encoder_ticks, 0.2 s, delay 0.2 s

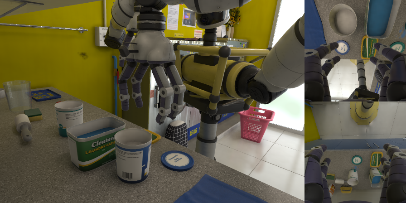R joints 109 11 -64 100 115 -115 -15, 467 0 262, 0 0 -100, -39 92 0, 202, tips 29 -117 235, 29 116 235, -29 116 235, -29 -116 235. L joints -27 138 44 109 -50 83 -21, 575 371 171, 0 2 -100, 40 -92 -2, 130, tips 29 82 235, 29 -74 235, -29 -74 235, -29 74 235. Torso joints 505. Camera 818 939 382, -39 -87 -29, -92 39 4
3285,2175,1324,3183,3358,743,1881,202,29,-117,235,29,116,235,-29,116,235,-29,-116,235,1738,3617,2547,3291,1479,2990,1810,130,29,82,235,29,-74,235,-29,-74,235,-29,74,235,505

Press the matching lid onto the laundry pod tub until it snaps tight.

3285,2175,1324,3183,3358,744,1880,202,29,-117,235,29,116,235,-29,116,235,-29,-116,235,1632,3633,2632,3340,1430,2932,1917,100,29,66,234,29,-51,233,-29,-51,233,-29,51,233,505
